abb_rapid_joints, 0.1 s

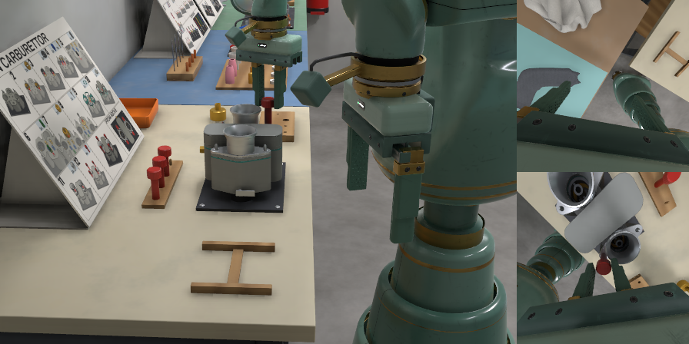R joints 66 42 -71 137 -153 131 174, 308 -150 149, -1 0 -100, 73 -68 -1, 29. L joints 12 102 -10 122 128 -97 60, 335 430 222, 0 0 -100, 0 -100 0, 110. Torso joints 380. Base. Camera 590 1008 529, -20 -89 -40, -98 22 -1
T_ROB_R: MoveAbsJ [65.6,42.5,-70.9,136.5,-153.4,130.7,173.7], vmax, fine, tool0;
T_ROB_R: g_MoveTo 29.4;
T_ROB_L: MoveAbsJ [11.9,101.6,-10.2,122.5,127.8,-97.4,59.7], vmax, fine, tool0;
T_ROB_L: g_MoveTo 110.0;
Set_torso [379.7];
Set_base [0.0,0.0,0.0];

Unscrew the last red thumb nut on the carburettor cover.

T_ROB_R: MoveAbsJ [66.2,42.3,-71.5,136.7,-153.6,131.0,173.5], vmax, fine, tool0;
T_ROB_R: g_MoveTo 22.4;
T_ROB_L: MoveAbsJ [12.4,101.7,-10.7,122.5,127.7,-97.2,59.6], vmax, fine, tool0;
